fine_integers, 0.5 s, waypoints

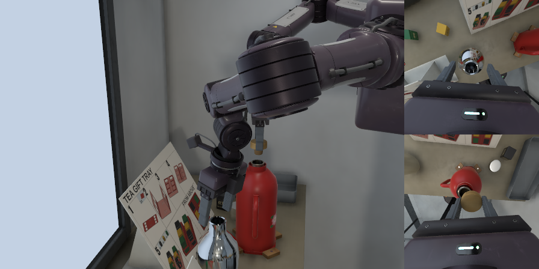R 420 -60 325, 0 -1 -100, 44 -90 0, 47. L 371 289 282, 21 -4 -98, -17 -99 0, 75. Base. Camera -41 1032 761, 49 -81 -33, -86 -51 -1
42018,-6048,32531,30537,7148,-58,4730,37140,28854,28161,30953,-2599,3286,7500,0,0,0

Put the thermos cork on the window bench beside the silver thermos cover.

47496,-19696,31446,30552,7151,-76,4432,37220,28684,28213,30965,-2604,3286,7500,13,-5,0
